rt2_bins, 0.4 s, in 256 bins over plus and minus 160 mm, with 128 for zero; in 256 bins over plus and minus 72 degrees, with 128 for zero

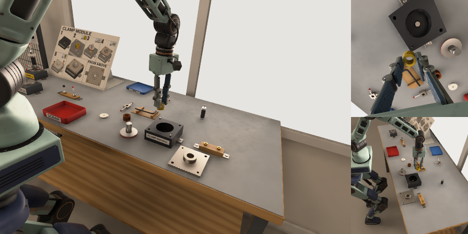R 489 -135 119, 2 1 -100, -99 12 -2, 31. Base. Camera -116 -554 468, 76 43 -49, 54 -83 11

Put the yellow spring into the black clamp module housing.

0 95 85 108 127 129 154 255 128 128 128
